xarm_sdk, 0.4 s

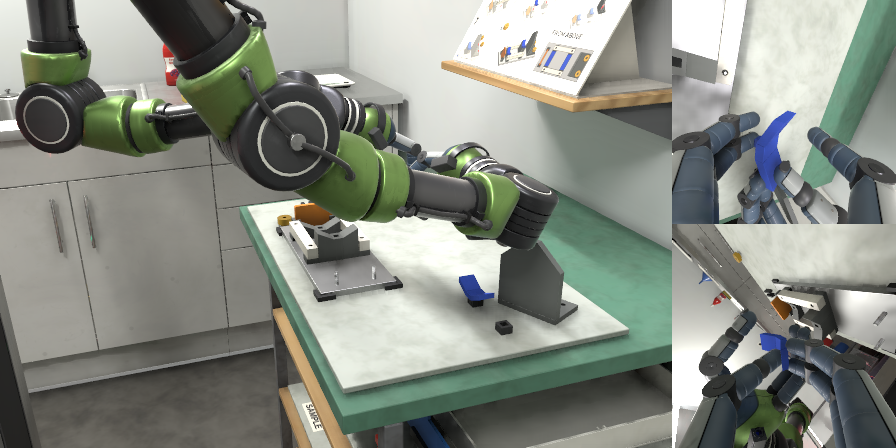R 518 88 152, -40 83 -39, -41 -54 -73, 2, tips 0 -9 145, 12 10 146, -12 10 147. L 524 123 135, 49 10 -87, 85 18 50, 48, tips 0 33 145, 12 -33 146, -12 -32 147. Base. Camera 149 -814 487, 26 89 -37, 96 -29 -3
right.set_servo_cartesian([518.4, 87.9, 152.1, -117.8, 34.2, 9.3])
right.set_gripper_position(13)
right.move_thumb(0.0, -8.9, 145.0)
right.move_index(11.5, 10.4, 146.1)
right.move_middle(-11.5, 9.8, 146.5)
left.set_servo_cartesian([524.3, 122.6, 135.4, 150.2, 0.2, 101.9])
left.set_gripper_position(326)
left.move_thumb(0.0, 33.0, 145.1)
left.move_index(11.5, -32.6, 146.2)
left.move_middle(-11.5, -32.2, 146.5)
base.move(0.0, 0.0, 0.0)

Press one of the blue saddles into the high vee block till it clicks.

right.set_gripper_position(1)
right.move_thumb(0.0, 3.9, 139.0)
right.move_index(11.5, 0.5, 141.5)
right.move_middle(-11.5, -1.3, 142.1)
left.set_servo_cartesian([510.5, 121.0, 143.9, 167.0, -0.2, 102.0])
left.move_thumb(0.0, 32.7, 144.9)
left.move_index(11.5, -32.3, 146.2)
left.move_middle(-11.5, -32.5, 146.6)
